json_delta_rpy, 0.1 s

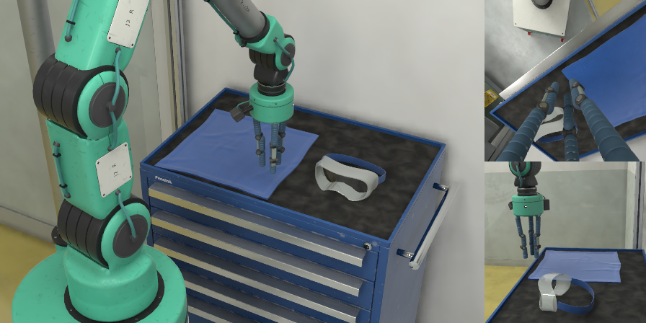R 452 283 1060, 1 0 -100, -80 60 -1, 28. Camera -38 -1116 2082, 24 79 -57, 96 -29 -1

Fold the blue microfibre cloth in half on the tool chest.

{"arm": {"position": {"x": -2.2, "y": 0.9, "z": -11.2}, "rotation": {"roll": 0.0, "pitch": 0.0, "yaw": 3.0}}}
